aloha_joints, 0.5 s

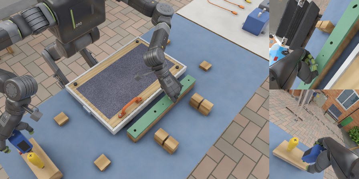R joints 138 79 -127 103 -118 105 -74, 411 -554 180, 0 0 -100, 1 -100 0, 76, tips 15 1 124, 21 92 125, 4 92 125, -12 93 121, -28 93 108. L joints 83 14 -82 75 40 -76 44, 636 38 63, 7 27 -96, -97 26 0, 0, tips 17 -35 106, 19 -54 108, 7 -44 69, -9 -40 61, -21 -40 55. Torso joints 225. Base. Camera 925 -498 904, -42 43 -80, 71 70 0
[1.457, 0.240, -1.429, 1.308, 0.696, -1.319, 0.767, 0.00, 0.017, -0.035, 0.106, 0.019, -0.054, 0.108, 0.007, -0.044, 0.069, -0.009, -0.040, 0.061, -0.021, -0.040, 0.055, 2.406, 1.382, -2.220, 1.806, -2.053, 1.825, -1.291, 0.79, 0.015, 0.001, 0.124, 0.021, 0.092, 0.125, 0.004, 0.092, 0.125, -0.012, 0.093, 0.121, -0.028, 0.093, 0.108, 0.225, 0.000, 0.000, 0.000]

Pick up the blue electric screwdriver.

[1.473, 0.243, -1.416, 1.319, 0.710, -1.340, 0.757, 0.00, 0.017, -0.039, 0.105, 0.019, -0.051, 0.107, 0.007, -0.044, 0.066, -0.010, -0.041, 0.059, -0.021, -0.040, 0.054, 2.406, 1.382, -2.220, 1.806, -2.053, 1.825, -1.291, 0.64, 0.015, 0.010, 0.124, 0.021, 0.085, 0.125, 0.004, 0.084, 0.125, -0.012, 0.085, 0.121, -0.027, 0.086, 0.109, 0.225, 0.000, 0.000, 0.000]
